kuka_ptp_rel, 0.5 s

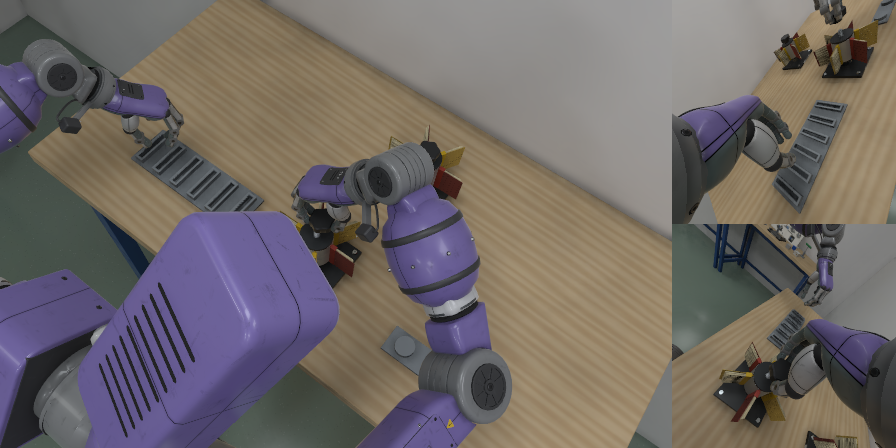R joints 109 14 -55 87 93 -88 -29, 486 72 1006, 0 0 -100, -15 99 0, 33, tips 15 21 124, 24 69 125, 7 70 125, -10 43 55. L joints 79 96 -41 105 112 -62 -28, 447 407 980, 0 0 -100, -82 58 0, 23, tips 15 -28 124, 24 -65 125, 7 -66 125, -10 -40 66. Torso joints 354. Base. Camera 115 -203 1852, 39 26 -88, 60 -80 3

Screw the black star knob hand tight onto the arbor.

R: PTP_REL {A1 -0.66, A2 -0.64, A3 -0.37, A4 0.27, A5 -0.42, A6 0.60, A7 -0.34}
R: GRIP(17.7)
R: SET_thumb({thumb_x 0.5, thumb_y -1.1, thumb_z 0.5})
R: SET_index({index_x -0.2, index_y 1.1, index_z 0.4})
L: PTP_REL {A1 0.00, A2 0.02, A3 -0.03, A4 -0.03, A5 0.05, A6 0.02, A7 -0.06}
